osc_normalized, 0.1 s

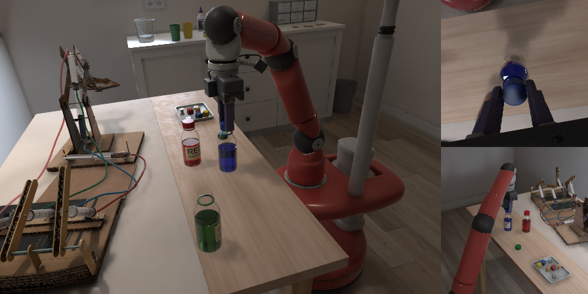R 460 257 132, 0 0 -100, -7 100 0, 29. Camera 657 916 443, -23 -85 -48, -96 29 -5

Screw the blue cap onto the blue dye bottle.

[0.001, -0.002, -0.019, 0.011, 0.004, -0.041, 1.00]
